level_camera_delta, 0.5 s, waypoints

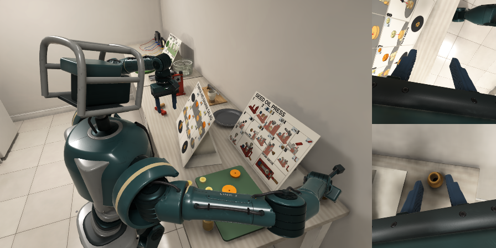R 506 738 592, 51 75 43, 65 0 -76, 41. L -111 495 880, 0 100 0, -91 0 -42, 62. Base. Camera 785, -3 55 83, 100 5 0

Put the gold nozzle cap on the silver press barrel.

R515517513501500500500 L500500500 B500500500
